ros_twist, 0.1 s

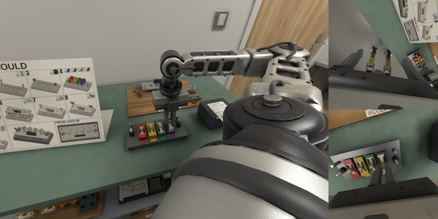R 278 -354 71, 0 0 -100, -63 -78 0, 11. L 434 41 305, 0 0 -100, 0 -100 0, 110. Base. Head -53 40. Camera 90 -68 403, 46 -62 -64, -80 -60 0

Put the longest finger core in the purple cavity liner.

right_twist: {linear: {x: 0.002, y: 0.001, z: -0.024}, angular: {x: 0.00, y: 0.00, z: 0.00}}
right_gripper: {position: 0.000}
left_twist: {linear: {x: 0.000, y: 0.000, z: 0.000}, angular: {x: 0.00, y: 0.00, z: 0.00}}
left_gripper: {position: 0.110}
cmd_vel: {linear: {x: 0.000, y: 0.000}, angular: {z: 0.00}}
head: {pan: 0.00, tilt: 0.00}
